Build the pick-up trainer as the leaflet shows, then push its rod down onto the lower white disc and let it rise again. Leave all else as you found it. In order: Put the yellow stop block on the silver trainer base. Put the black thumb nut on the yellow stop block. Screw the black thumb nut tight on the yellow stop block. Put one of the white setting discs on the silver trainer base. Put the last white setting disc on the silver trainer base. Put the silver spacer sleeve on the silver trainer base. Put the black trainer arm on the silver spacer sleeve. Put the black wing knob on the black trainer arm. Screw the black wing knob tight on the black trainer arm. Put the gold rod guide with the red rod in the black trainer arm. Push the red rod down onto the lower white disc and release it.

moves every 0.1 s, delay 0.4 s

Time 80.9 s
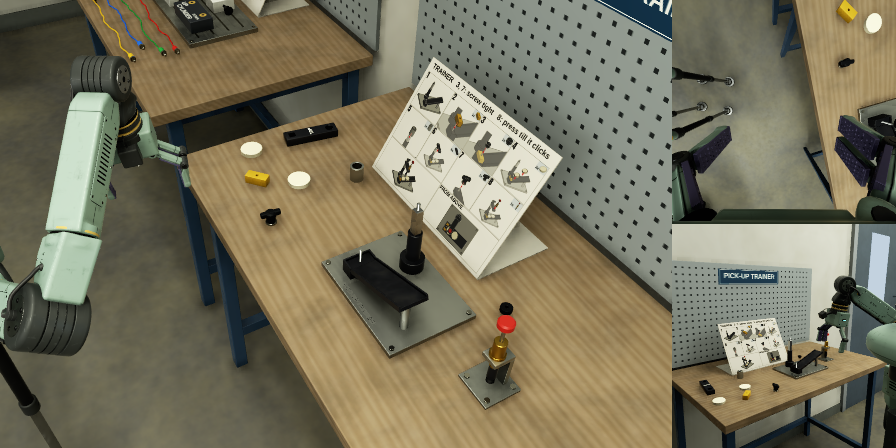C543 R420690478508599514596489524120e402682397

hold
R500497500
R500490500e500491500
R500482500e500482500
R500477500e500477500
R500478500e500478500
R500482500e500481499
R500491500e500489499
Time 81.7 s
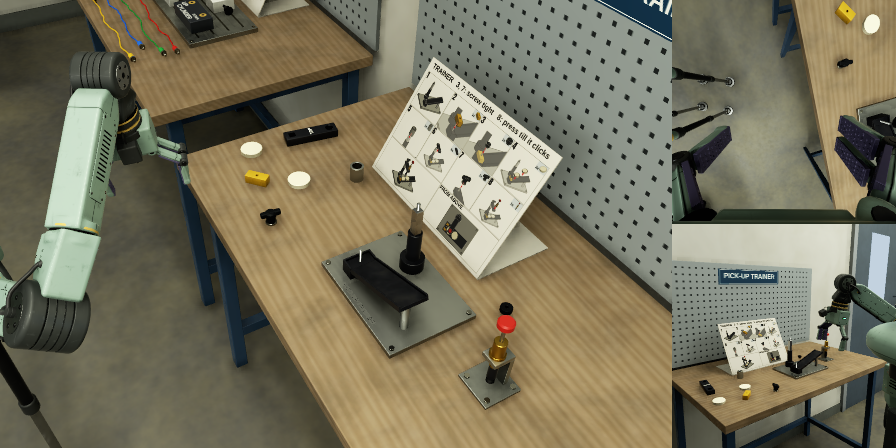C543 R420686478508599514596489524120e402678397

hold
hold
hold
hold
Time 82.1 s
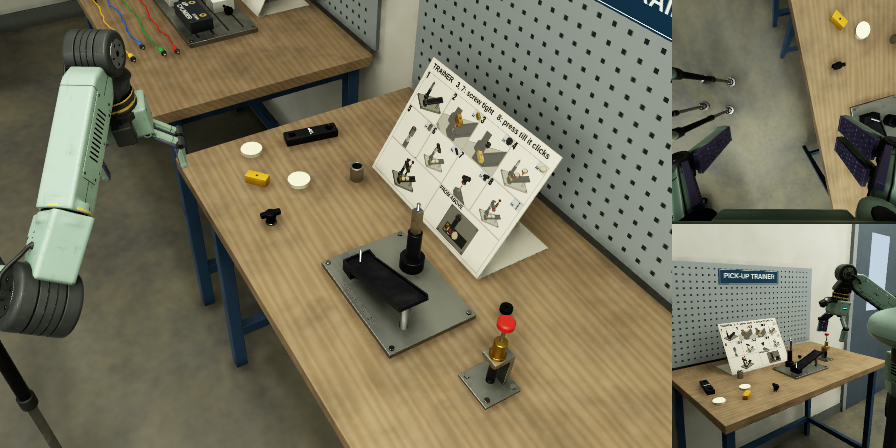C543 R420678478508599514596489524120e402671397

B502500500
B509501500
B520501500
B532502500
B543503500
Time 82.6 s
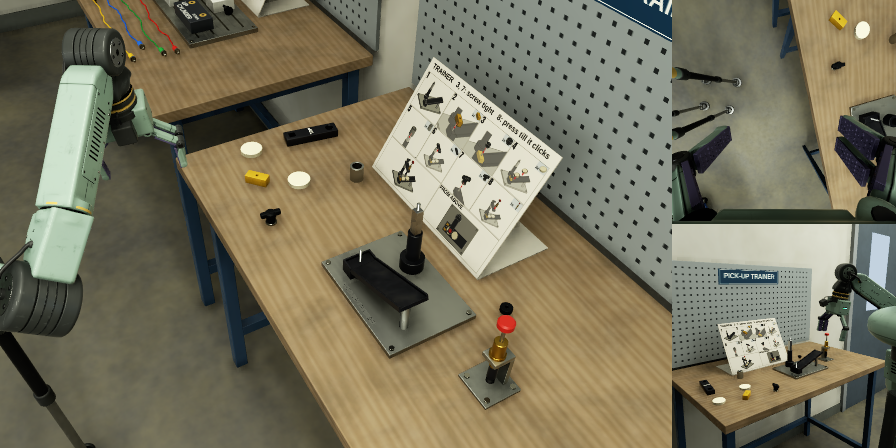C543 R420679478508599514596489524120e402671397

B553504500
B560504500
B566504499
B569504499
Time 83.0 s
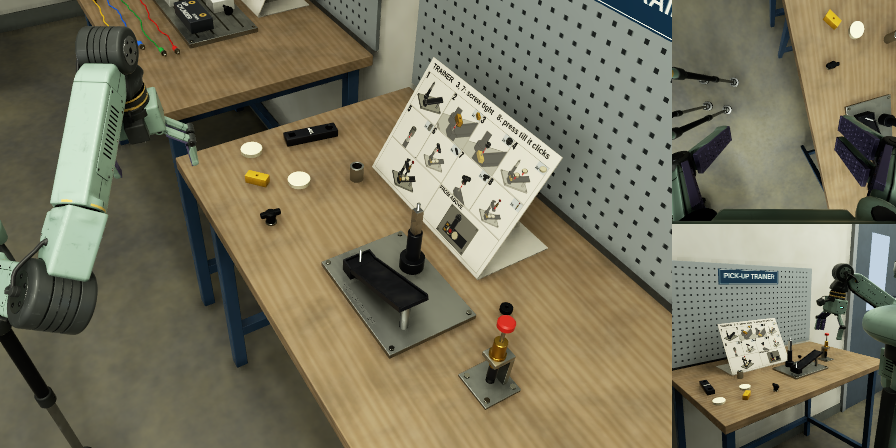C543 R429679479508599514596488524120e413671399

B570504500
B567505500
B565505500
B559504500
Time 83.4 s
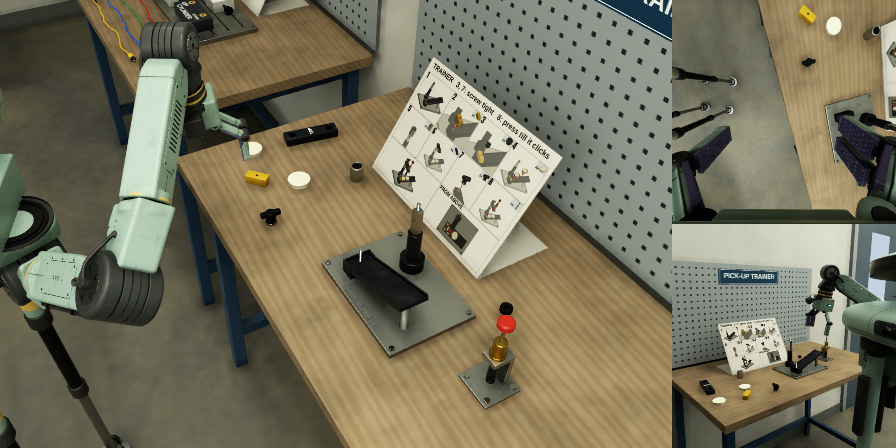C543 R454678484508599514596488524120e440671403

B549503500
B541502500
B529502500
B518501500
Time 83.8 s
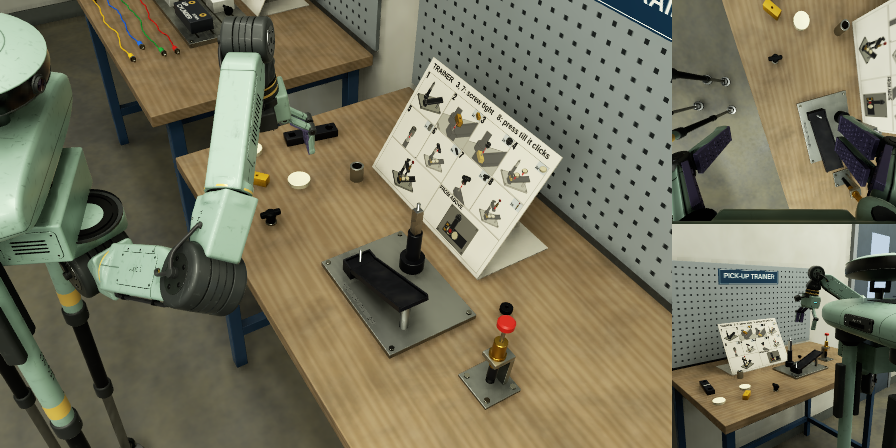C543 R482679489508599514596489524120e466671408

R498499500
hold
hold
hold
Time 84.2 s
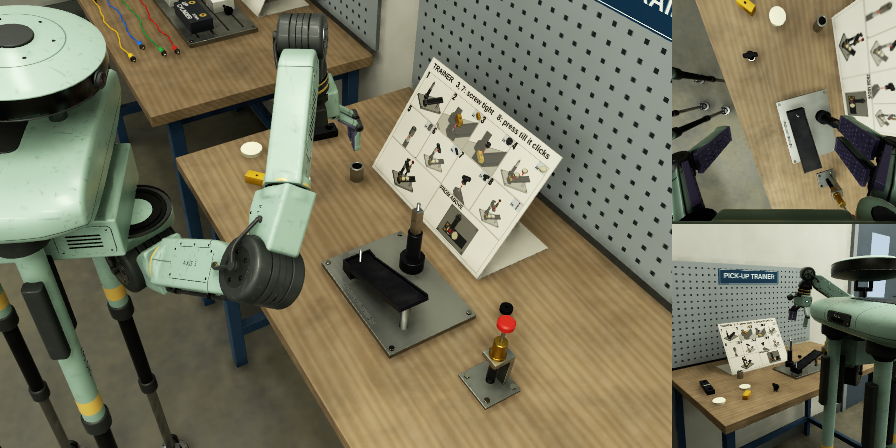C543 R497679491508599514596489524120e479671410

hold
hold
hold
R497503506501498500500
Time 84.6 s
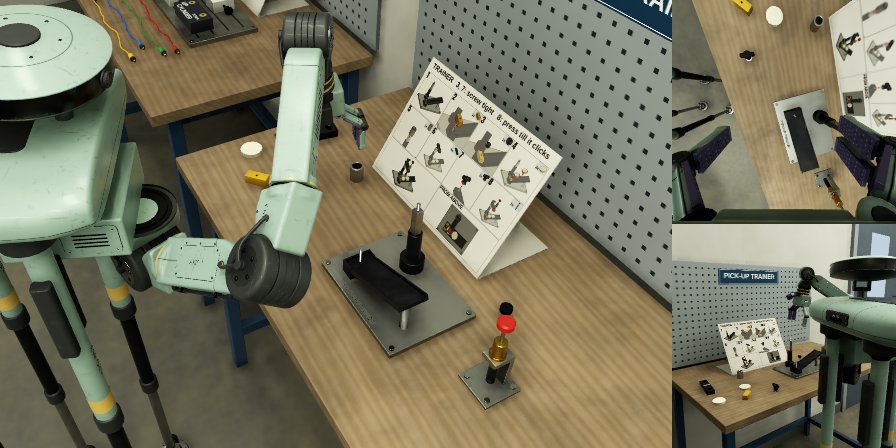C543 R497679491508599514596489524120e479671410

R492507513501495501500
R485514525502490502500
R480519534503486503500
R476522540504484504500
R474523543505483505460
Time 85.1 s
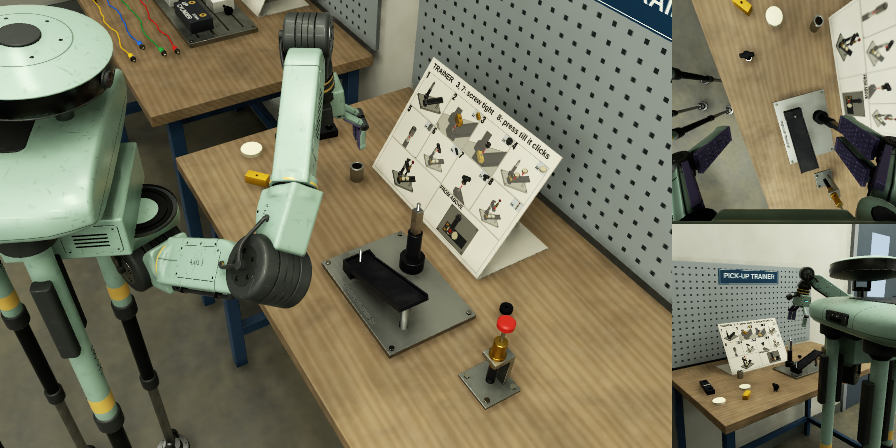C543 R496679493508599515596488526120e480671411

R473524544505483505460
R473525544504483505460
R473525544504482505460
R474524543504483505460
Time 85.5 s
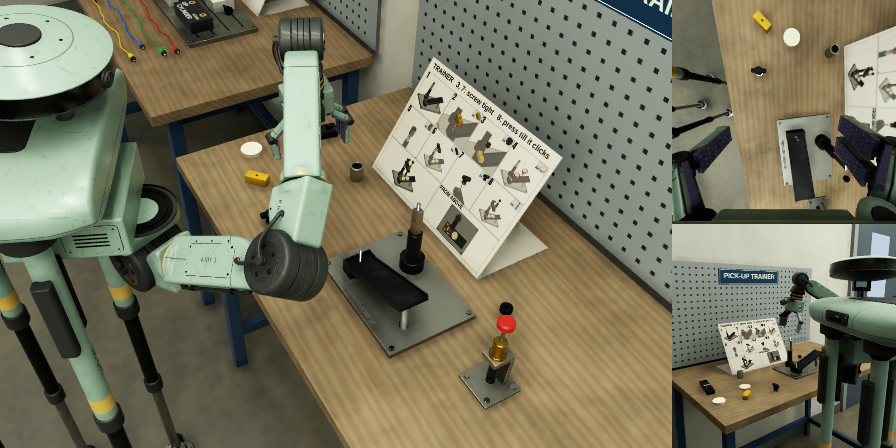C543 R488687507500598519589491544120e488675419

R474526544504482506464
R475526543503483506500
R474528542503483506500
R475528541503483506500
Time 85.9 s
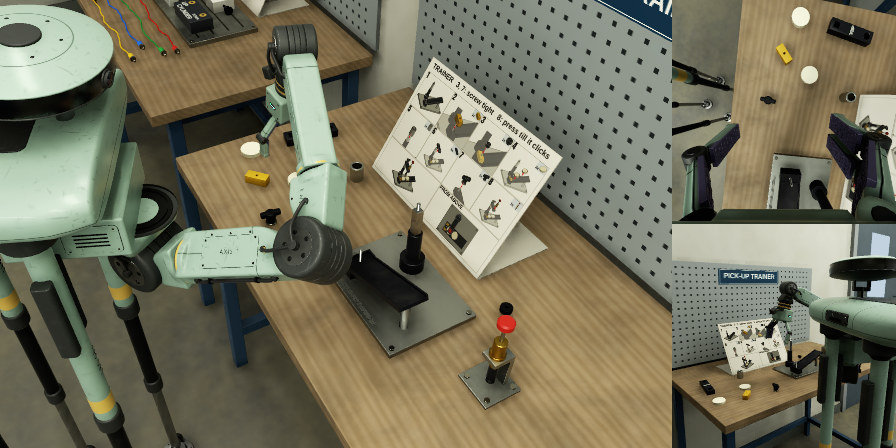C543 R476697525488597523576494564096e497680433

R476530540502483506500
R478532537502483505500
R481535531502485505500
R486533523501488504500
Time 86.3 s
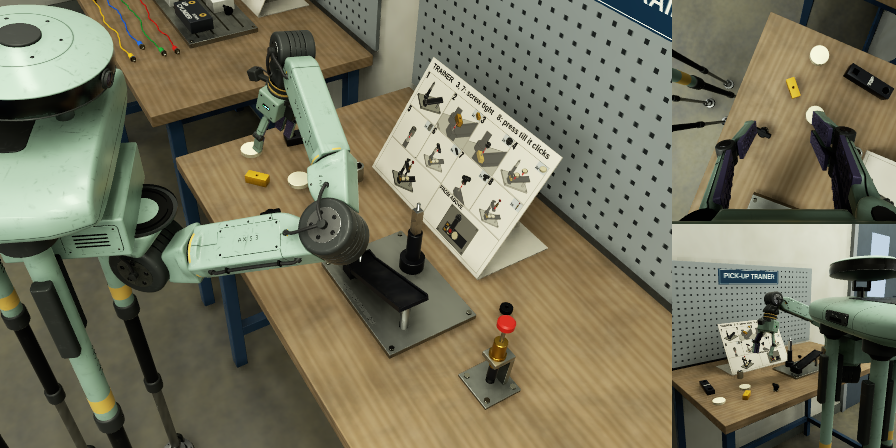C543 R466709543474594522558497581065e504687451

R493525513501492503500
R497515505
R500507501501499500500
R500503500
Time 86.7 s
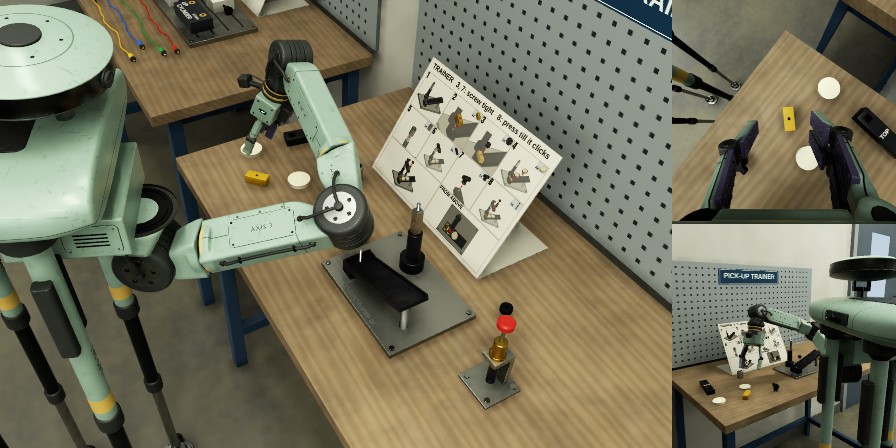C543 R457722556463591516539500592065e507697467

hold
R500500500
hold
hold
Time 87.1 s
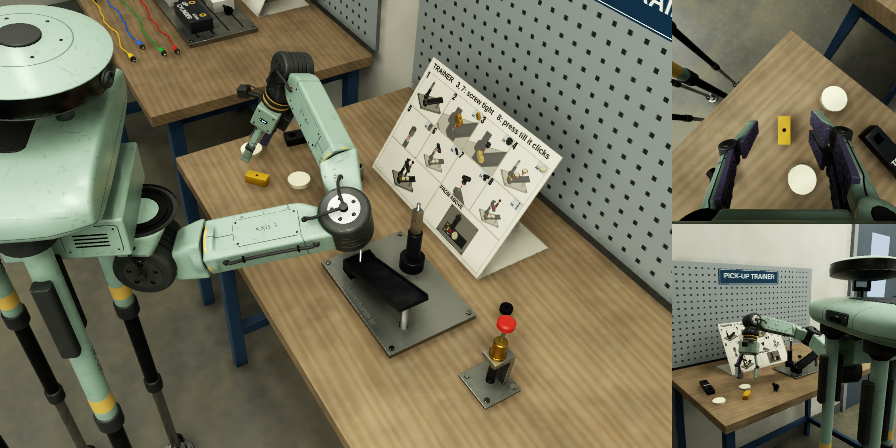C543 R456728559460591514533500594065e507700468

hold
R500506500500500500479
R501514500
R501525500
R501532500500500500477
R500533500
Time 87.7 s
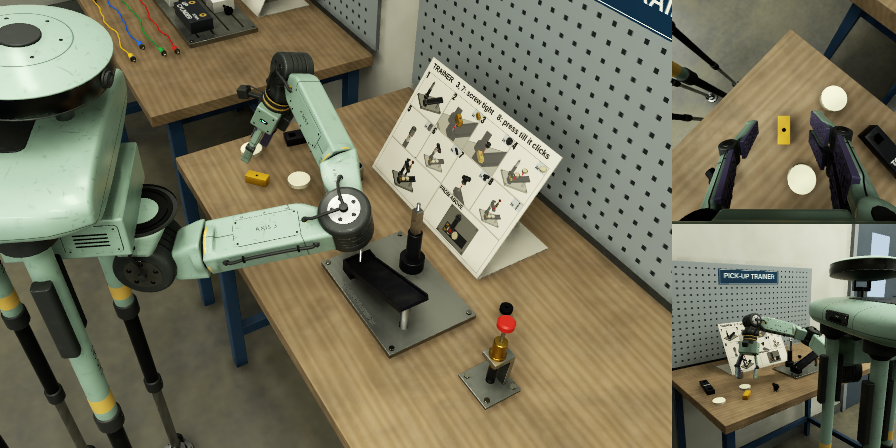C543 R456729559461591514533500594064e507700468

R501528500
R501518500
R500510500
R500504500500500500500
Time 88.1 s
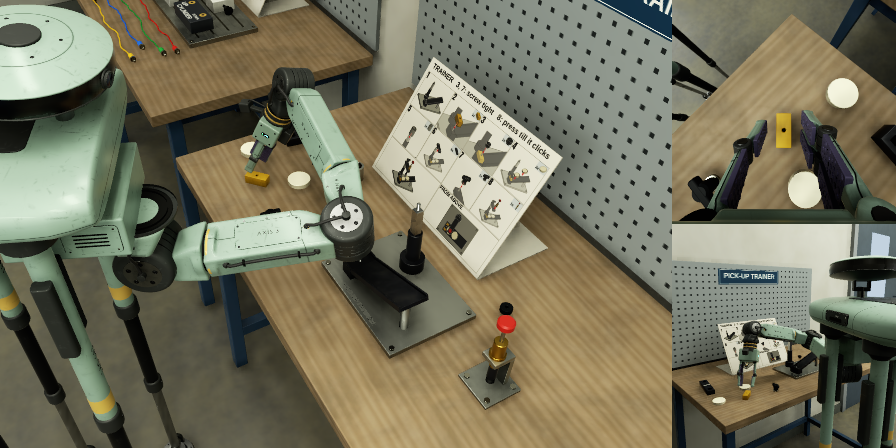C543 R456740559460591514533500594036e508707467

hold
hold
R500500500500500500478
hold
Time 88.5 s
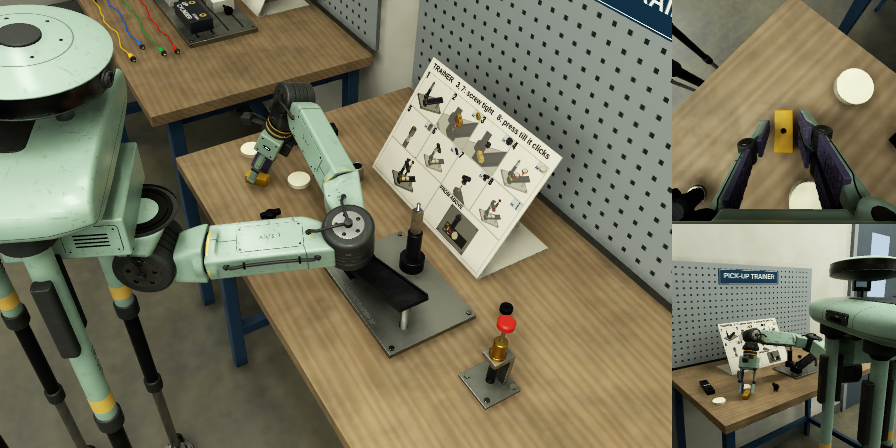C543 R456746559460591514533500594036e509709466

hold
hold
hold
hold
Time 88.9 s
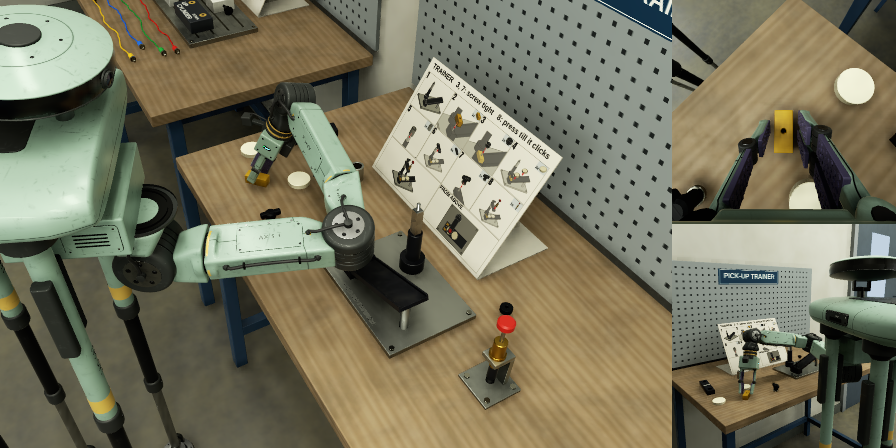C543 R456746559460591514533500594029e509709466

hold
hold
hold
hold
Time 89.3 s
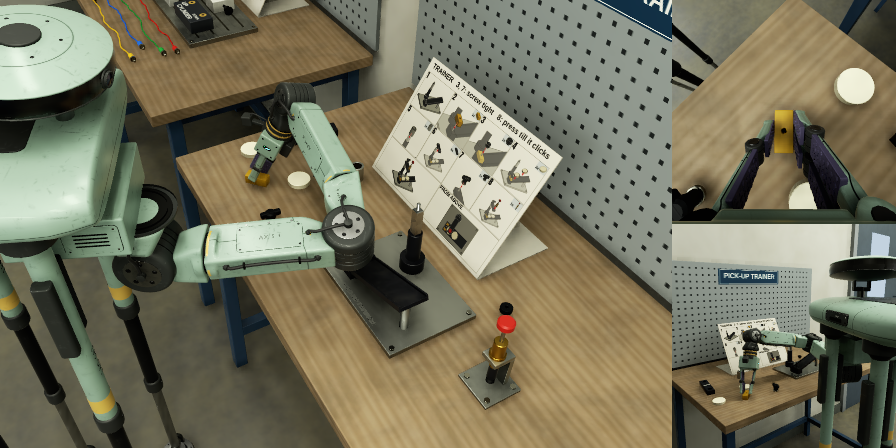C543 R456746559460591514533500594023e509709466

R501494498500502500500
R504486495500506500500
R510476488500514500500
R517470480500523500500
R524471471500530501500
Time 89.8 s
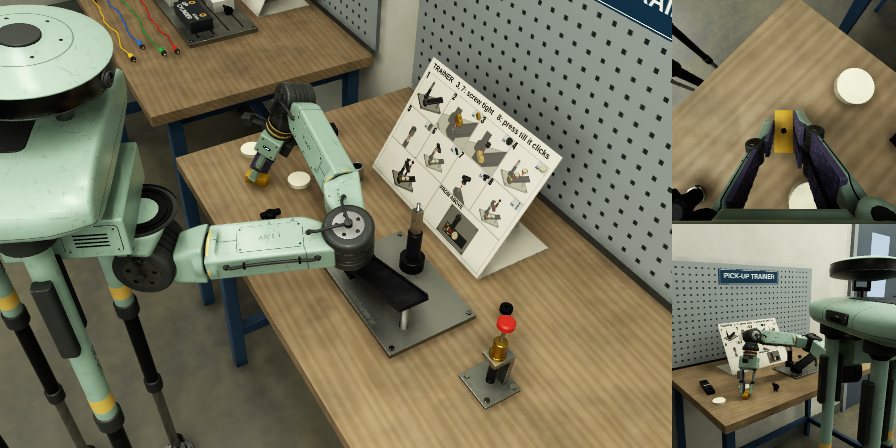C543 R456746559460591514534500594023e509709466

R530475464500535501500
R533480460500536501500
R534482458499536500500
R535483458499536500500
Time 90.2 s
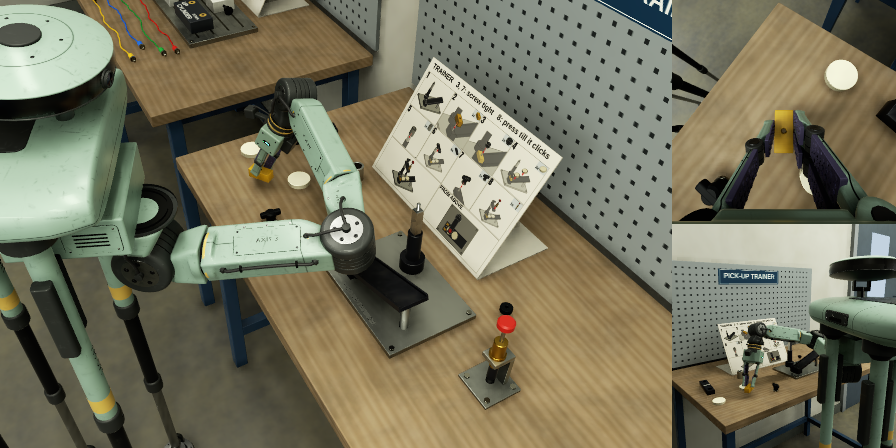C543 R461736553465591524555500583023e507702451

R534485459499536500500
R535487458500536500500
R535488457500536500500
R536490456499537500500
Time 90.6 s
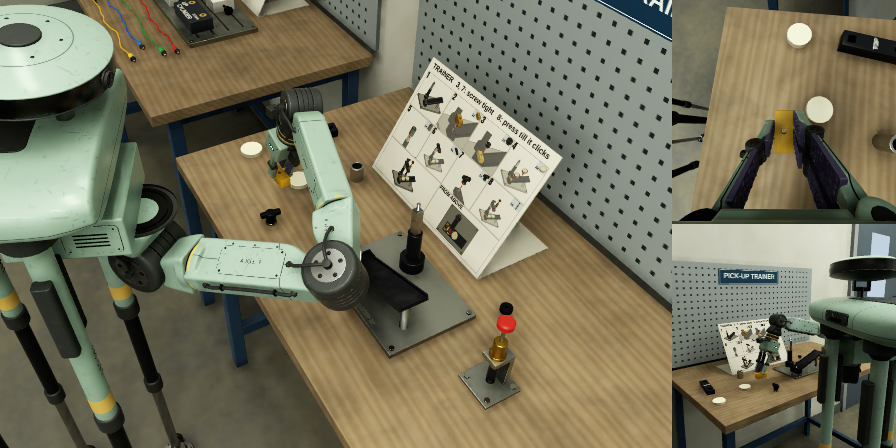C543 R475727536481590538589500545023e499696424

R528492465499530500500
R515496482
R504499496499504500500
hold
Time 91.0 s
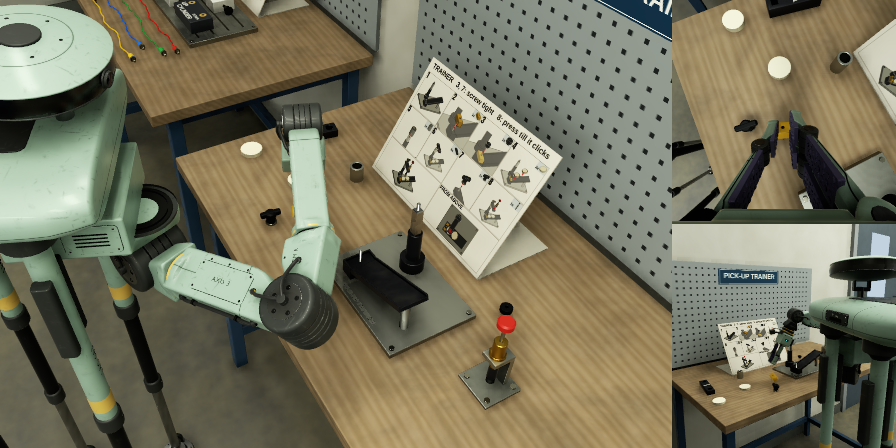C543 R489722518503590543600500493014e483690403

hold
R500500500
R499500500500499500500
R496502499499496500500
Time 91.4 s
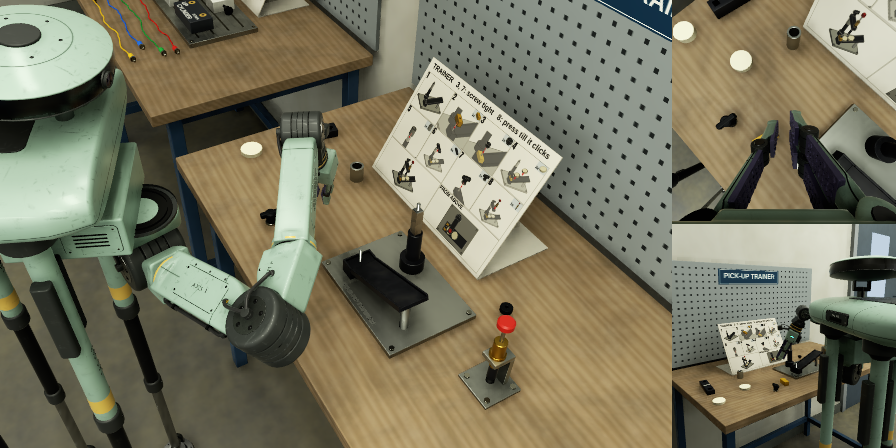C543 R495720512511591541596500473014e479688400

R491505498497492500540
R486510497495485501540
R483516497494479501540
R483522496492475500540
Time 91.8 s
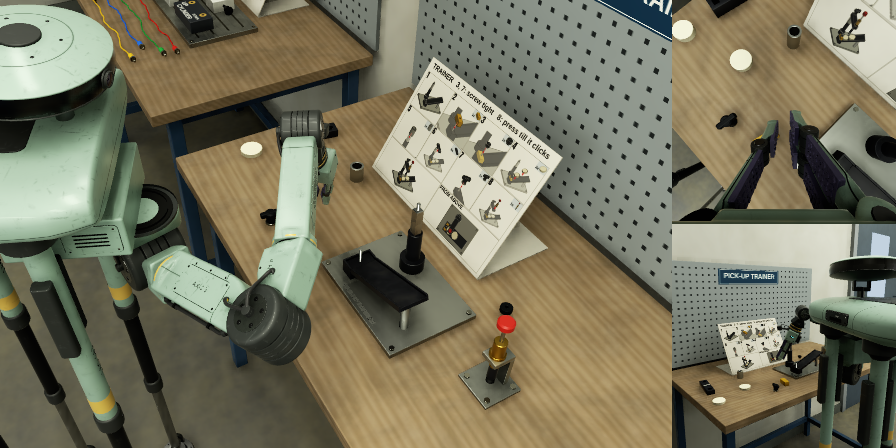C543 R494720511510591540597500475014e479688400

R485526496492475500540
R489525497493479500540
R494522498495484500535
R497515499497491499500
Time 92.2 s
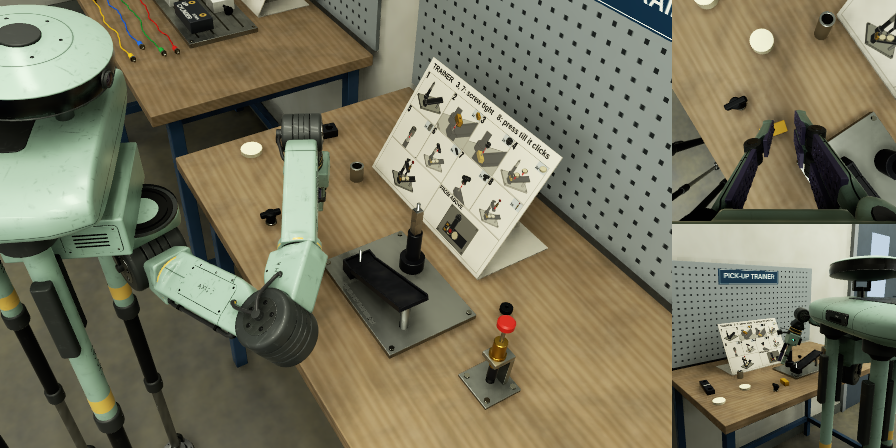C543 R488727510500594534600499502034e483692402

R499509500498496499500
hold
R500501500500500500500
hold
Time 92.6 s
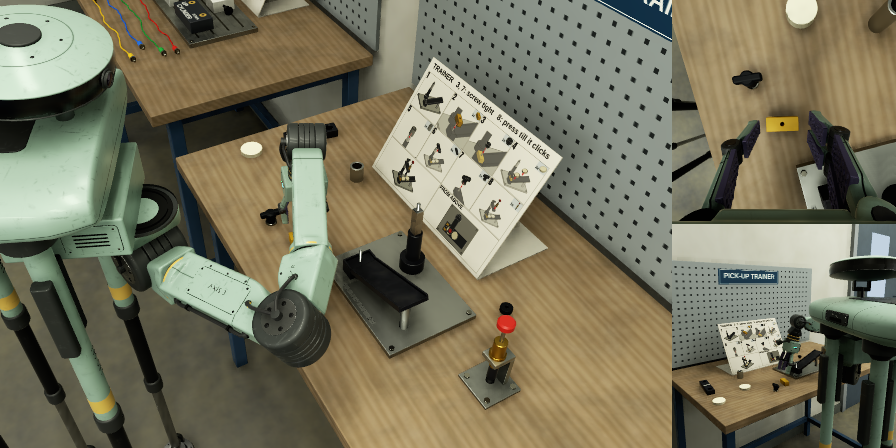C543 R485736509493596526597500526070e487697405

hold
hold
R500504501500500500496
R500508501
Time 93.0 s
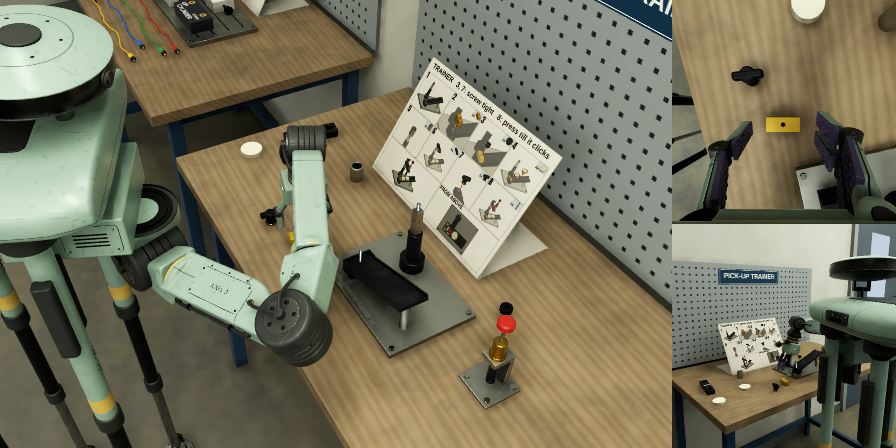C543 R485737509493597525596500527078e487697405

R499513501
R498517500500500500492
R499518500
R500515500
R500510500
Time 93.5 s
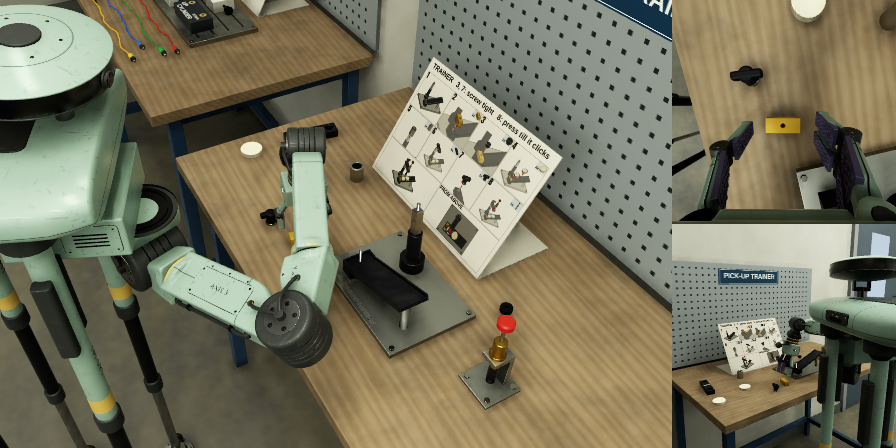C543 R485739509493597525596500527074e488698405

R499506500
R500503500
hold
hold
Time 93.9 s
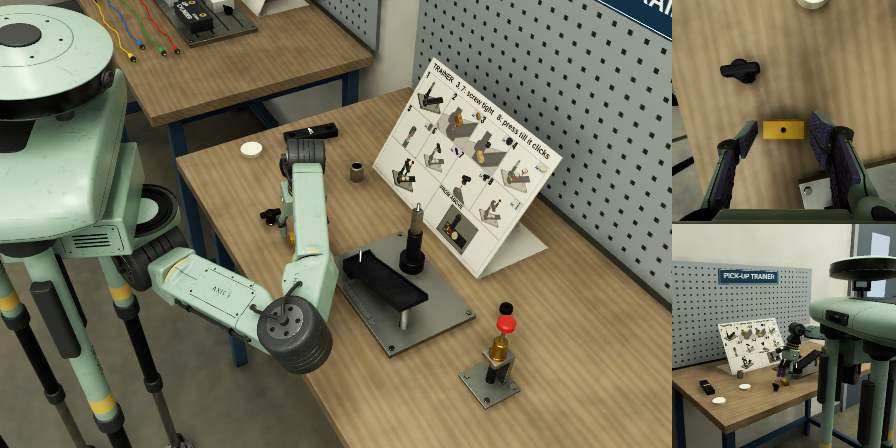C543 R484746509493597525596500527066e488701405

R500500500500500500478
hold
hold
hold
